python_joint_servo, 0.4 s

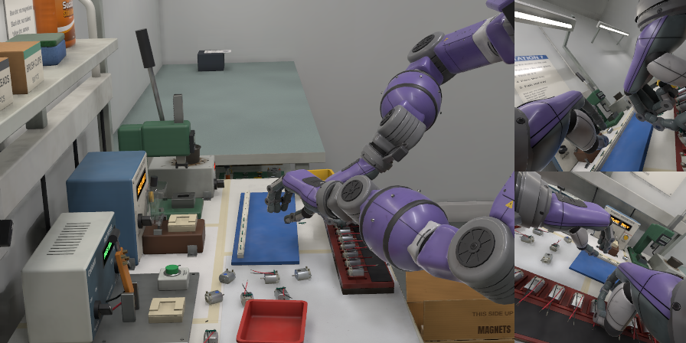R joints 84 64 -95 132 13 -66 96, 421 -176 36, 5 12 -99, 99 -10 4, 0, tips 18 40 106, 20 52 108, 7 44 67, -10 41 60. L joints 60 20 -64 98 -7 -21 42, 524 -134 84, 48 -48 -73, -47 57 -68, 10, tips 15 -34 124, 21 -59 126, 4 -59 125, -12 -60 122. Torso joints 405. Base. Camera 492 1248 570, 6 -96 -28, -100 -5 -3
right.servo_j([1.470, 1.116, -1.651, 2.300, 0.232, -1.145, 1.674])
right.gripper.move(0.000)
right.move_thumb(0.018, 0.040, 0.106)
right.move_index(0.020, 0.052, 0.108)
right.move_middle(0.007, 0.044, 0.067)
right.move_ring(-0.010, 0.041, 0.060)
left.servo_j([1.051, 0.352, -1.114, 1.702, -0.126, -0.358, 0.740])
left.gripper.move(0.010)
left.move_thumb(0.015, -0.034, 0.124)
left.move_index(0.021, -0.059, 0.126)
left.move_middle(0.004, -0.059, 0.125)
left.move_ring(-0.012, -0.060, 0.122)
torso.move(0.405)
base.move(0.000, 0.000, 0.000)

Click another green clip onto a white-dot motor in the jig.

right.servo_j([1.472, 1.114, -1.649, 2.304, 0.236, -1.152, 1.672])
right.move_thumb(0.018, 0.042, 0.105)
right.move_index(0.020, 0.049, 0.106)
right.move_middle(0.007, 0.044, 0.068)
